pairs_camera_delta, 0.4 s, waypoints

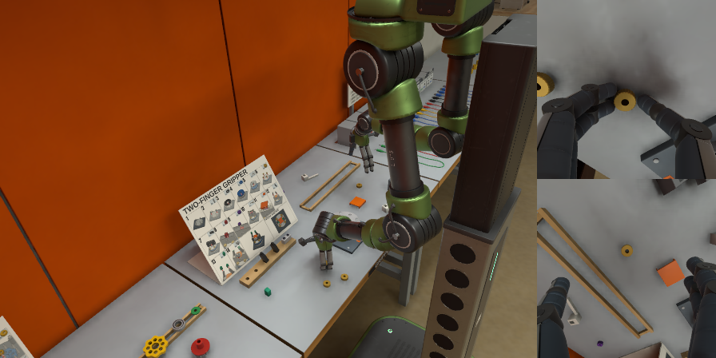R 383 -77 1744, 10 83 55, 35 49 -80, 126, tips 0 -75 145, 12 74 146, -12 74 146. L 195 289 1451, 10 82 56, -9 -56 83, 24, tips 0 21 145, 12 -19 146, -12 -20 146. Base. Camera 1883, -10 -82 -56

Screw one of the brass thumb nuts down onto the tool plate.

R: position x=+0 y=+0 z=+0 thumb thumb_x=+0 thumb_y=+0 thumb_z=+0 index index_x=+0 index_y=+1 index_z=+0 middle middle_x=+0 middle_y=+0 middle_z=+0 | L: position x=+1 y=+1 z=+0 rotation rx=-0.1 ry=+0.1 rz=-0.1 grip=-21 thumb thumb_x=+0 thumb_y=-7 thumb_z=-2 index index_x=+0 index_y=+6 index_z=-1 middle middle_x=+0 middle_y=+5 middle_z=-1 | base forward=+0 left=+0 turn_left=+0.0
